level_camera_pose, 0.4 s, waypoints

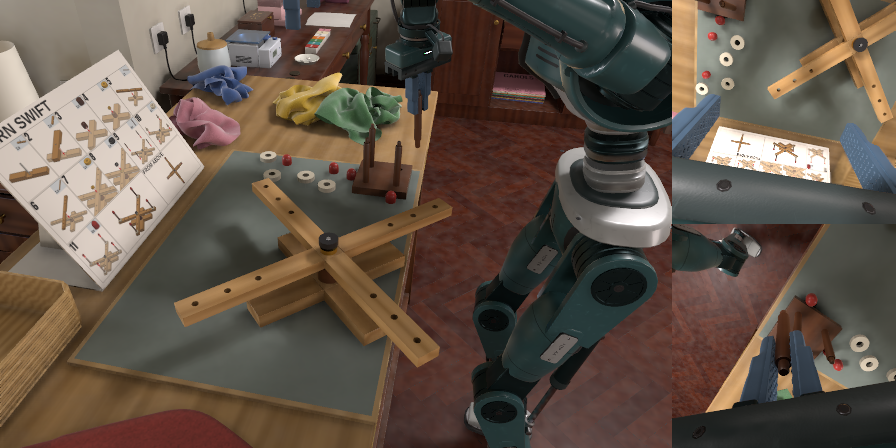R 148 419 934, 8 100 6, -84 10 -54, 13. L -50 230 860, 0 100 0, -21 0 -98, 110. Base. Camera 645, 0 59 80, 100 0 0
R537605483508600506416510446013 L488557465500600500479500402110 B500500500

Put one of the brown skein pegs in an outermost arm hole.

R539611456516598511418519446000
